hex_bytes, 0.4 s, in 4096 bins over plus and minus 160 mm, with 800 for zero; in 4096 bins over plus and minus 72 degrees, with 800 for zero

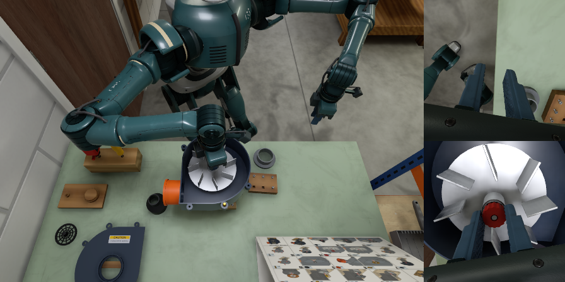R -4 646 300, 0 100 0, 30 0 -95, 26. L 367 713 503, 0 100 0, -19 0 -98, 24. Base. Camera 1635, -1 87 50, 100 1 0

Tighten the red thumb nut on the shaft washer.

8008008008018026FAA02800800800800800800C8B800800800
